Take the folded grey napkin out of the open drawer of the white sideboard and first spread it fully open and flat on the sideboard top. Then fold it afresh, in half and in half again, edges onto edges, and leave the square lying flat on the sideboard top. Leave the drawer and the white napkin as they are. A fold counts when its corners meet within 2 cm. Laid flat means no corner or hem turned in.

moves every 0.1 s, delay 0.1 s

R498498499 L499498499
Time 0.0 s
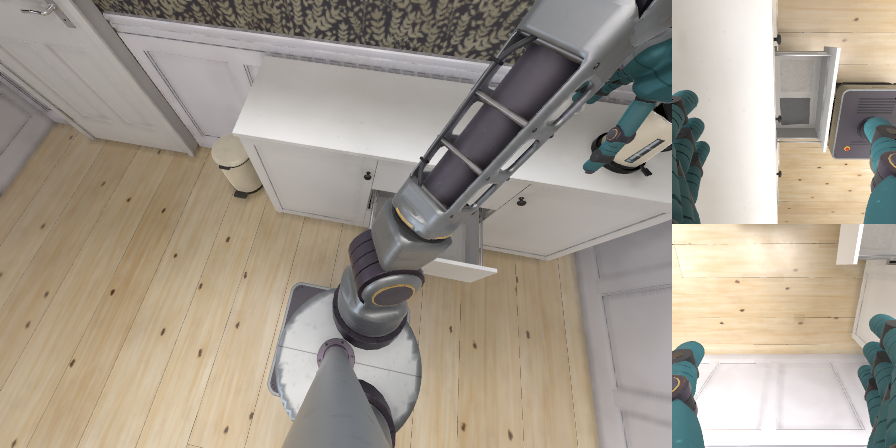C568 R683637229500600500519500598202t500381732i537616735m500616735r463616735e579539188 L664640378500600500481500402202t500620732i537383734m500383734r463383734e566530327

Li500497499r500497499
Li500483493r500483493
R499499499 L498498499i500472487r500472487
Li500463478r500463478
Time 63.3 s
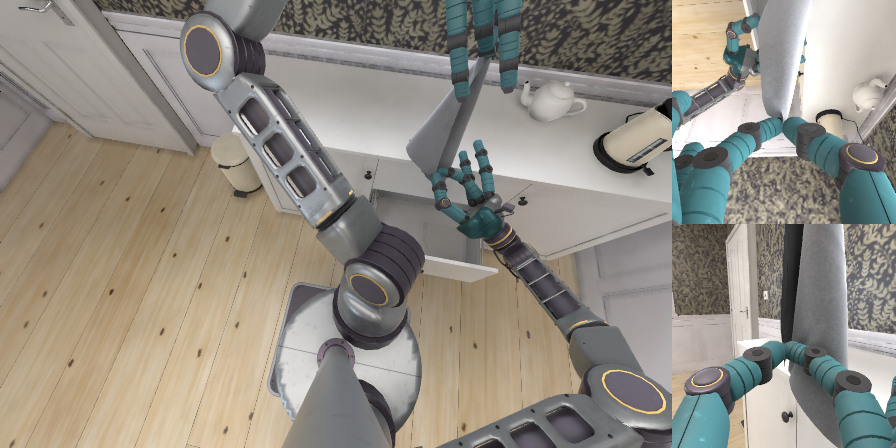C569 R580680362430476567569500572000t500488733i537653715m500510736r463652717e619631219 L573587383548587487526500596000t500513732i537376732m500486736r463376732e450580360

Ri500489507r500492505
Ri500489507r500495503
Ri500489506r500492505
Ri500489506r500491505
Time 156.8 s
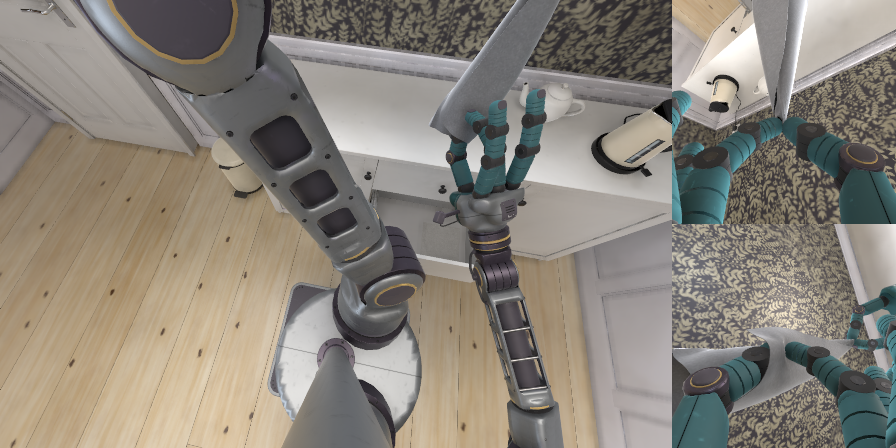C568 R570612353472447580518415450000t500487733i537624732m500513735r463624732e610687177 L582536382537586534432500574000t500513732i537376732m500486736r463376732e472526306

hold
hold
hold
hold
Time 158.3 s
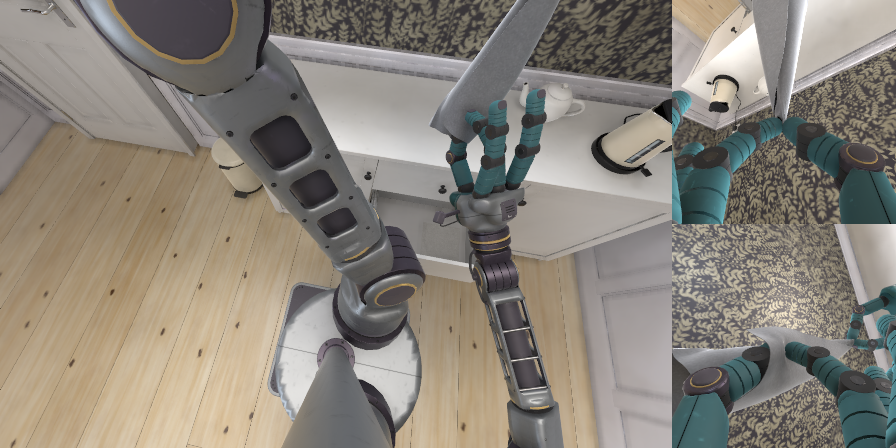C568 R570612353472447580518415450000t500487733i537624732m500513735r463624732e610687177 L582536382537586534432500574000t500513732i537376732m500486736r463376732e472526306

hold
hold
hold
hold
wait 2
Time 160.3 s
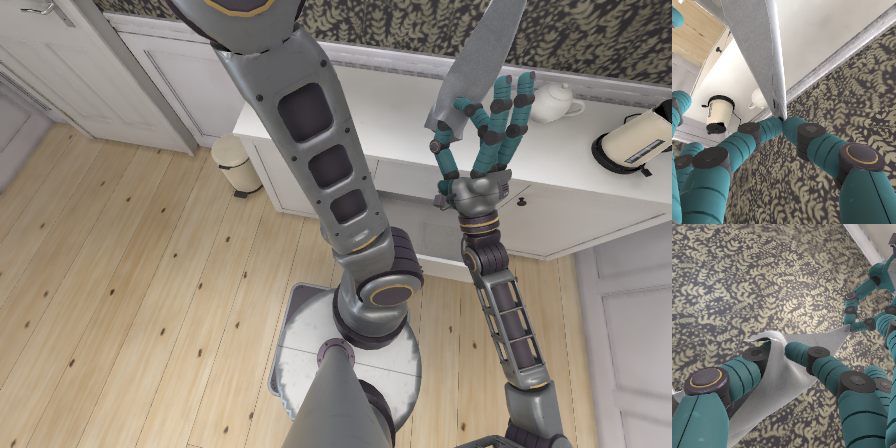C568 R565614365472450582548419467000t500487733i537624732m500513735r463624732e612684188 L578546404531590531447490584000t500513732i537376732m500486736r463376732e479526317

R483502522491493514500e501495523 L485516542505508506500
R482501522491494513500e503490521 L483516541505507506500
R481501520491495512500e507476522 L483516539505507506500
R481500520491495512500e515453520 L483516539505507506500
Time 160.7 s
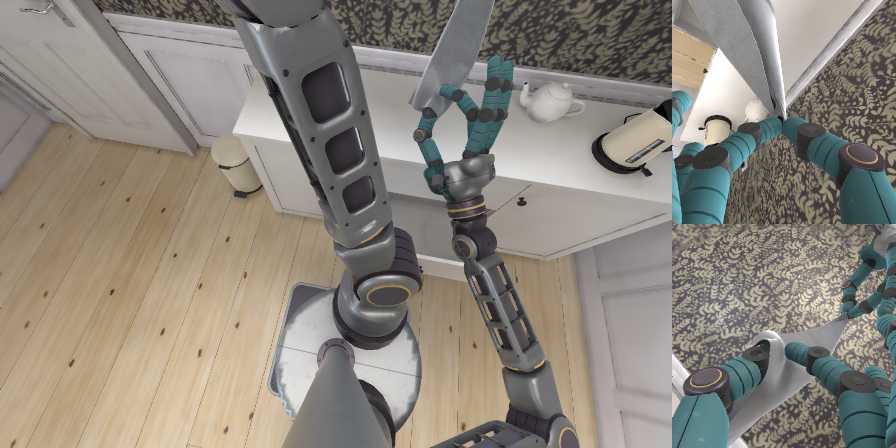C569 R559616375473455585568429484000t500487733i537624732m500513735r463624732e613680198 L572553422526592529461482590000t500513732i537376732m500486736r463376732e483527324

R480501521490496511500e519432522 L481517539505507506500
R480501522489496510500e516422525 L480518538505506506500
R478500522489496510500e511419526 L479518538505506506500
R478498520489497510500e504417529 L478517537504506506500
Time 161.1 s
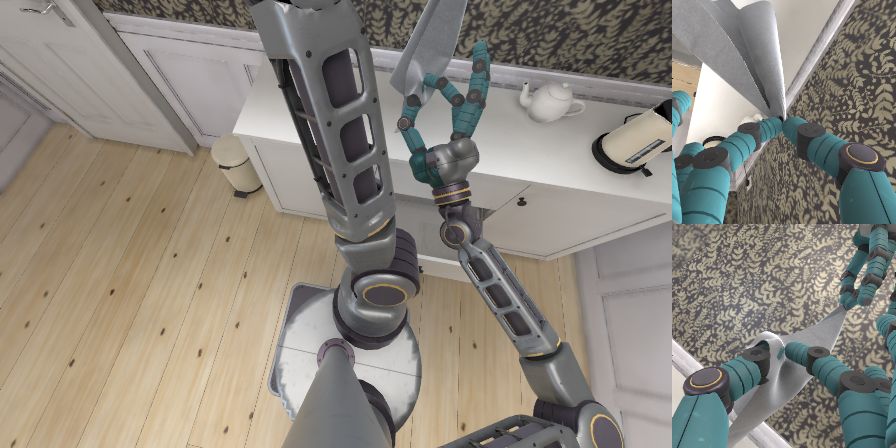C569 R551617385474462589581441499000t500487733i537624732m500513735r463624732e619657207 L565562439521593530474476593000t500513732i537376732m500486736r463376732e487528330

R477498520488497509500e498417529 L477517536504506505500e507506515
R477498520487498508500e491417529 L477518535505506505500
R476495520487498508500e485416528 L476517535505506505500
R475497519487498507500e477415529 L475518533504506505500
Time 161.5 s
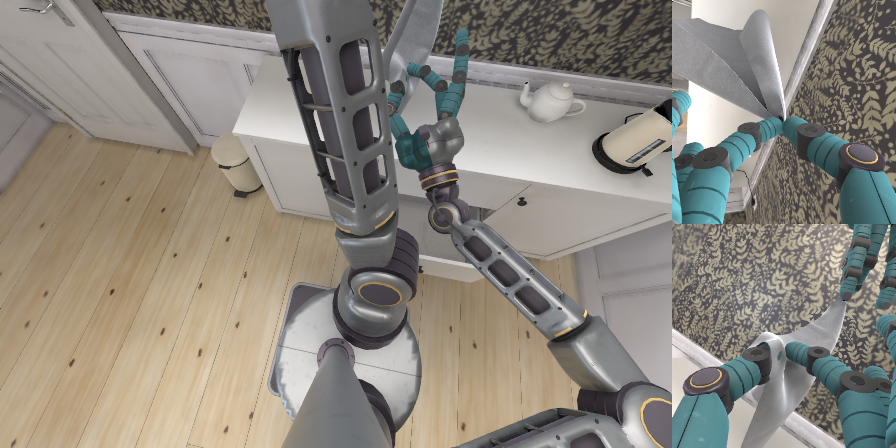C569 R542617394474473593589456511000t500487733i537624732m500513735r463624732e619625218 L556571455517594531486471595000t500513732i537376732m500486736r463376732e490531337

R475496520487499506500e471418528 L475518533504505505500
R475495519486499506500e464419526 L475518532504505505500
R474495518485499506500e458421524 L473517531504505505500
R474495517485500504500e452423521 L472517530504505504500
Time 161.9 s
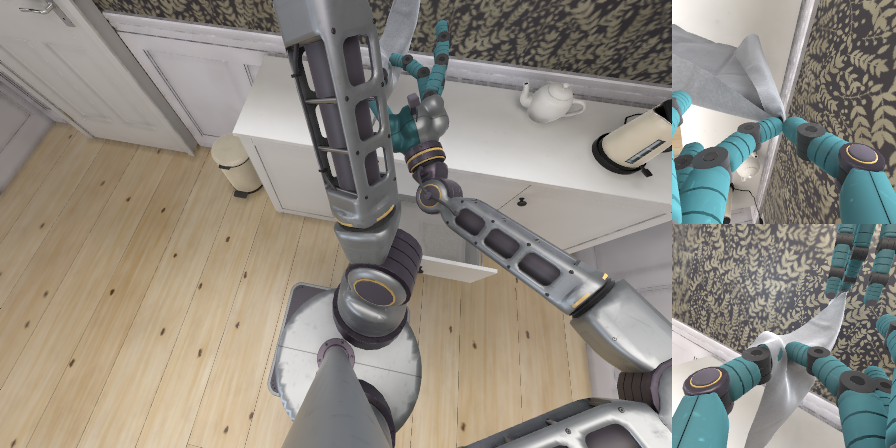C569 R532617403474487596593470522000t500487733i537624732m500513735r463624732e608593229 L546580470513594532498468595000t500513732i537376732m500486736r463376732e491536345

R473494517485500504500e446427520 L472518528504504504500
R472494517484500503500e441431518 L471519527504504504500
R473493517484501503500e437437517 L472518526503504503500
R473493515484501502500e434442515 L471518525503503503500
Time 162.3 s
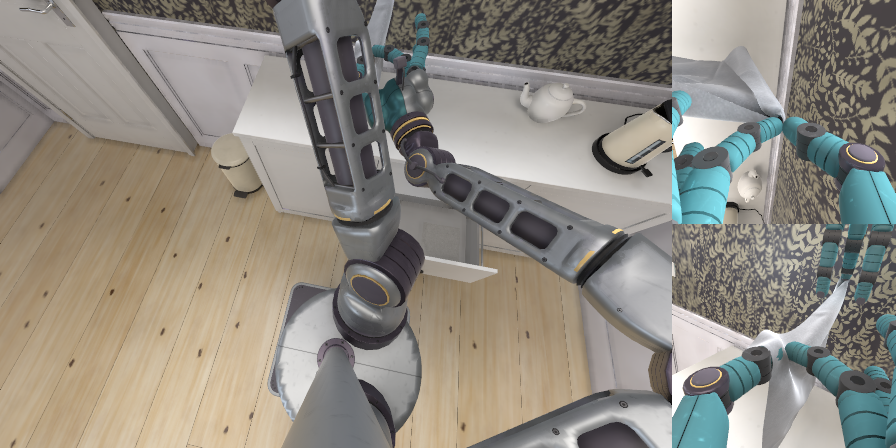C569 R521616411472505596594483529000t500487733i537624732m500513735r463624732e589565236 L535588482510594534508465593000t500513732i537376732m500486736r463376732e489543353

R472493514483501501500e434450513 L470519524503503503500
R474492513484502500500e439460512 L472518520503502503500
R476493511485502500500e445470512 L474516517502502502500
R479494508487502499500 L478513514502501502500
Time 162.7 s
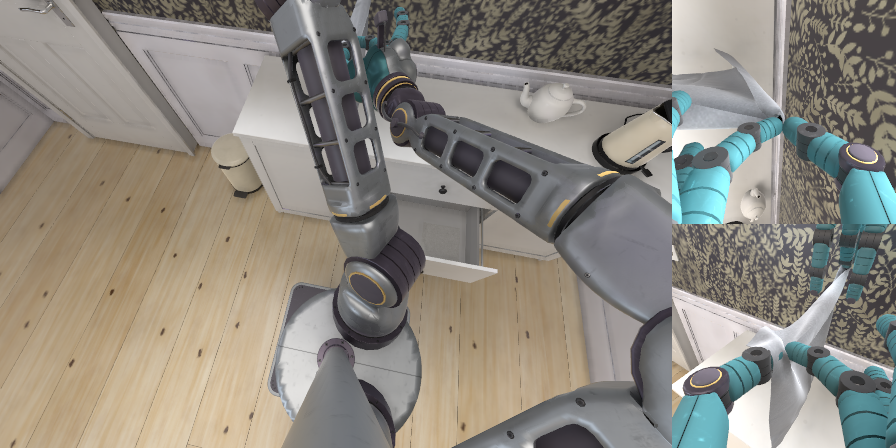C569 R509614418471525592595494531000t500487733i537624732m500513735r463624732e566546241 L523597493508593535514464592000t500513732i537376732m500486736r463376732e486550359

R483495506490502499500 L482511511
R487496503492501499500 L487507507501500501500
R491498501494501499500 L490505504e494513509
R495498500496501499500 L493503502501500501500e493513509
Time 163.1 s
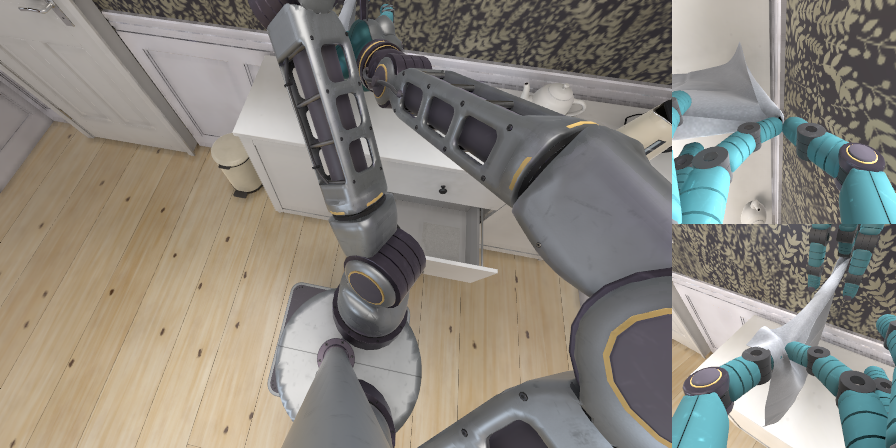C569 R502613422472540587595499531000t500487733i537624732m500513735r463624732e552540244 L515602498508593536516463592000t500513732i537376732m500486736r463376732e484554362

R495497500498500499500 L495502501e496511508
L498500500
hold
hold
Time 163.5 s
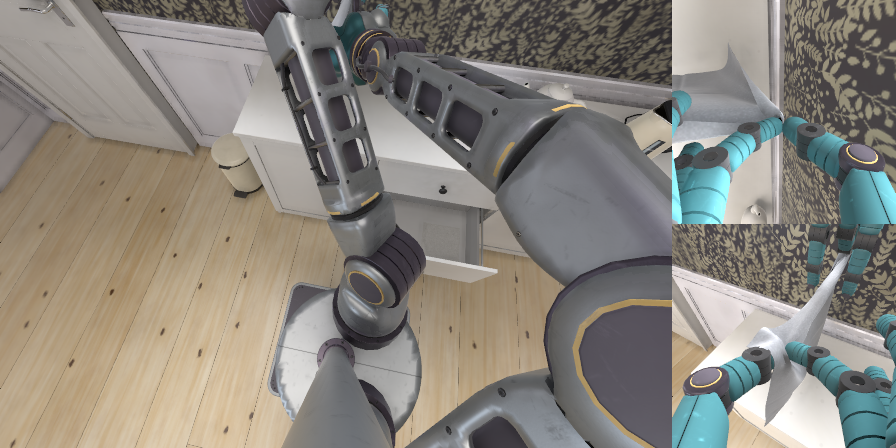C569 R499613422473544586595500530000t500487733i537624732m500513735r463624732e548538245 L512604500507593536517463591000t500513732i537376732m500486736r463376732e481557364

hold
hold
hold
R501499498
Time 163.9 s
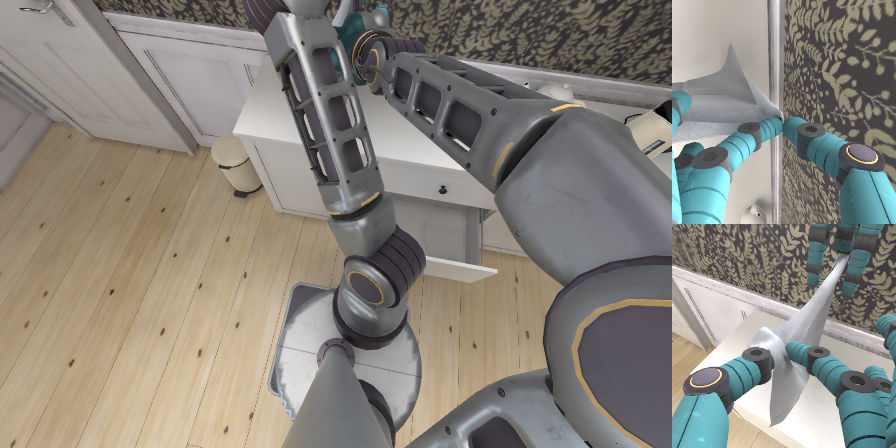C569 R499613422473544586595500530000t500487733i537624732m500513735r463624732e548538245 L512604500507593536517463591000t500513732i537376732m500486736r463376732e481557364

R502499498 L502498498
L503498498
hold
hold
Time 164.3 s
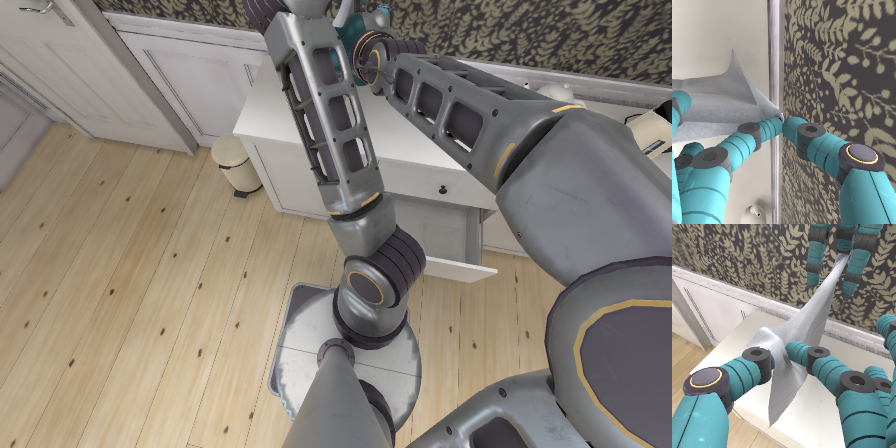C569 R500613422473544586595500530000t500487733i537624732m500513735r463624732e548538244 L513604500507593536517463591000t500513732i537376732m500486736r463376732e481557364

hold
hold
hold
hold
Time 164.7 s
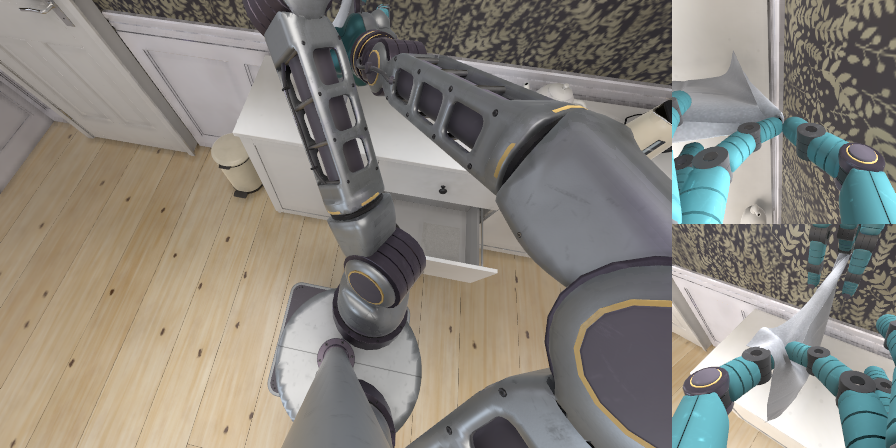C569 R500613422473544586595500530000t500487733i537624732m500513735r463624732e548538244 L513604500507593536517463591000t500513732i537376732m500486736r463376732e481557364

hold
hold
hold
hold
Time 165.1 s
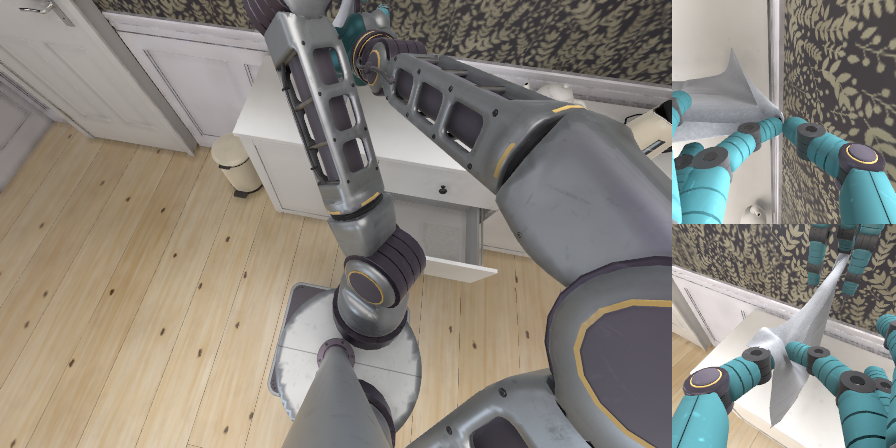C569 R500613422473544586595500530000t500487733i537624732m500513736r463624732e548538244 L513604500507593536517463591000t500513732i537376732m500486736r463376732e481557364

hold
hold
hold
hold
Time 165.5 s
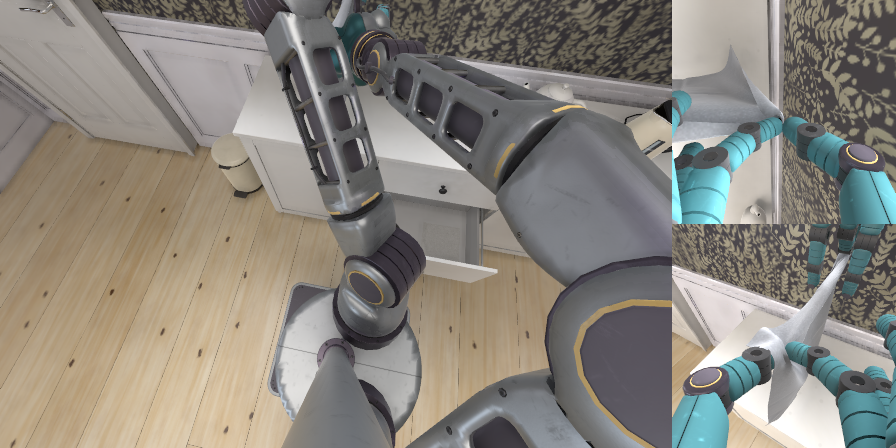C569 R500613422473544586595500530000t500487733i537624732m500513736r463624732e548538244 L513604500507593536517463591000t500513732i537376732m500486736r463376732e481557364

hold
hold
hold
hold
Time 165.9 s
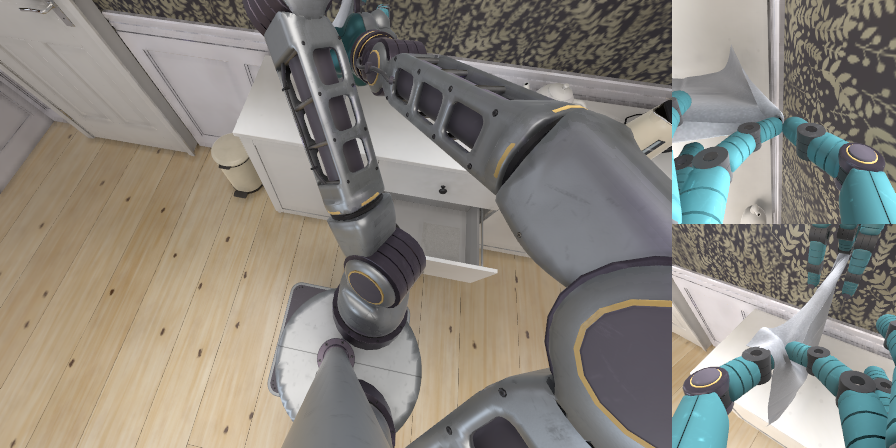C569 R500613422473544586595500530000t500487733i537624732m500513736r463624732e548538244 L513604500507593536517463591000t500513732i537376732m500486736r463376732e481557364

hold
hold
hold
hold
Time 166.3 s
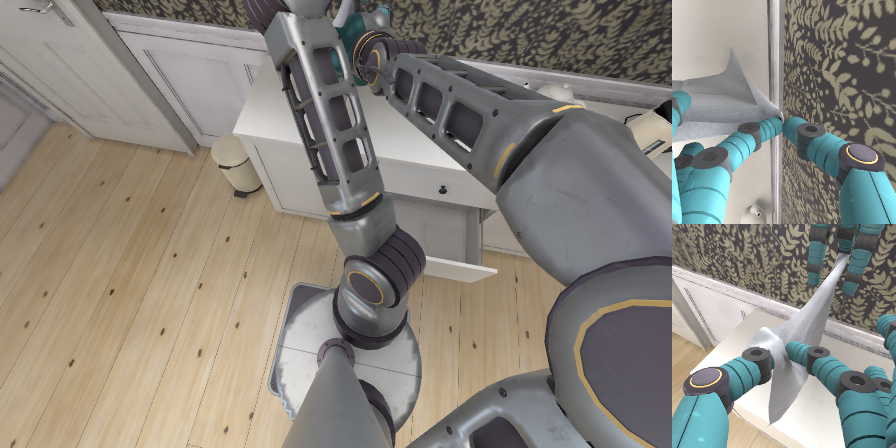C569 R500613422473544586595500530000t500487733i537624732m500513736r463624732e548538244 L513604500507593536517463591000t500513732i537376732m500486736r463376732e481557364

hold
hold
hold
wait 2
R508502497499501500500 L508502497
